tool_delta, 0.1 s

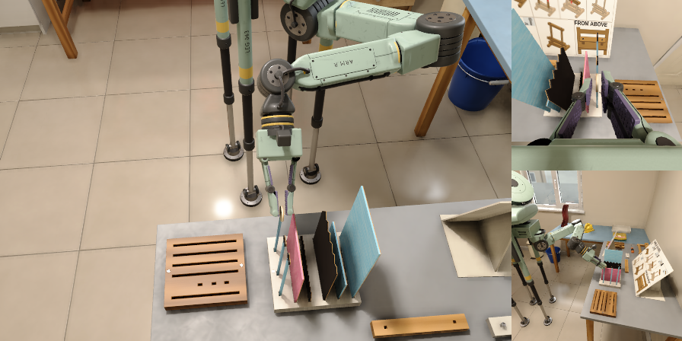R 39 737 444, 4 57 -82, -100 -5 -8, 15. Base. Camera 924, -1 81 58, 100 1 0

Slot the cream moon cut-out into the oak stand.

R500501507500500500500 B500500500
